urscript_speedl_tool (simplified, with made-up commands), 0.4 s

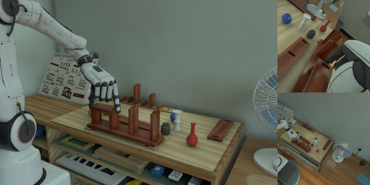R -148 354 1015, 0 100 -2, 84 -1 -54, 93, tips 21 -12 176, 21 141 179, 9 64 89, -14 61 80, -31 59 72. Base. Camera 475, 0 28 96, 100 0 0

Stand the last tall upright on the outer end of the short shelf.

speedl(in_tool([0.001, -0.001, -0.046, 0.00, 0.00, 0.00]), a=5)
rq_move(81)
set_thumb([0.000, 0.000, 0.000])
set_index([0.000, 0.000, 0.000])
set_middle([0.000, 0.001, 0.006])
set_ring([0.000, -0.002, 0.003])
set_little([-0.001, -0.001, 0.002])
set_base([0.000, 0.000, 0.000])
